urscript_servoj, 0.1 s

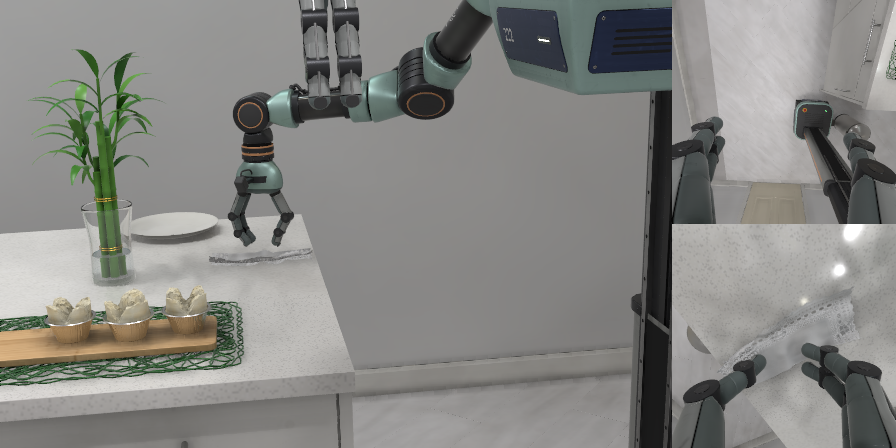R joints 13 46 64 45 -84 7, 445 -585 960, 1 0 -100, 90 -43 1, 38, tips 0 -28 145, 12 27 146, -12 27 147. L joints -6 142 118 -43 63 -71, 411 361 1343, 0 0 -100, 0 -100 0, 126, tips 0 75 145, 12 -74 147, -12 -74 147. Torso joints 906. Camera 485 1097 1415, -10 -96 -25, -99 12 -4
servoj([0.2326, 0.7991, 1.1214, 0.7794, -1.4737, 0.1303]) # right
rq_move(179) # right
set_thumb([0.000, -0.028, 0.145]) # right
set_index([0.012, 0.027, 0.146]) # right
set_middle([-0.012, 0.027, 0.147]) # right
servoj([-0.1070, 2.4793, 2.0514, -0.7582, 1.0959, -1.2453]) # left
rq_move(0) # left
set_thumb([0.000, 0.075, 0.145]) # left
set_index([0.012, -0.074, 0.147]) # left
set_middle([-0.012, -0.074, 0.147]) # left
set_torso([0.906])

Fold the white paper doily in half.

servoj([0.2577, 0.7788, 1.0823, 0.7608, -1.4711, 0.1099]) # right
rq_move(185) # right
set_thumb([0.000, -0.025, 0.145]) # right
set_index([0.012, 0.025, 0.146]) # right
set_middle([-0.012, 0.025, 0.147]) # right
servoj([-0.1086, 2.4806, 2.0501, -0.7569, 1.0952, -1.2465]) # left
